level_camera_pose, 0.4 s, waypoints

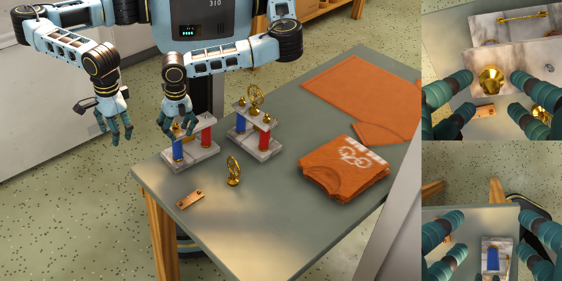R -254 745 856, 0 100 0, -61 0 79, 49, tips 19 -33 131, 19 33 131, -19 32 131, -19 -32 131. L -96 832 958, 0 100 0, 89 0 45, 33, tips 18 25 131, 19 -25 131, -19 -24 131, -19 24 131. Base. Camera 985, 0 67 74, 100 0 0
R436686464500600500439500579049t500500500i500500500m500500500r500500500 L476708490500600500589500545033t500500500i500500500m500500500r500500500 B500500500

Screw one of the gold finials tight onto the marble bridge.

R436686464500600500439500579050 L474707493500600501578499562033t501500500
